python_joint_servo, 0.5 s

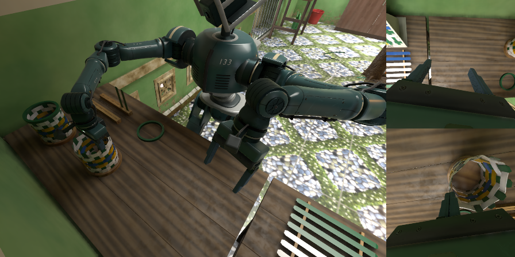R joints 97 28 -98 68 -83 88 36, 575 -182 170, 0 0 -100, 6 -100 0, 0. L joints 128 59 -106 106 -79 81 31, 487 268 324, 38 -10 -92, -25 -97 0, 90. Torso joints 355. Base. Camera 718 337 732, -56 -39 -74, -59 81 2
right.servo_j([1.699, 0.492, -1.706, 1.193, -1.443, 1.543, 0.635])
right.gripper.move(0.000)
left.servo_j([2.230, 1.038, -1.857, 1.850, -1.387, 1.415, 0.549])
left.gripper.move(0.090)
torso.move(0.355)
base.move(0.000, 0.000, 0.000)

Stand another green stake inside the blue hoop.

right.gripper.move(0.015)
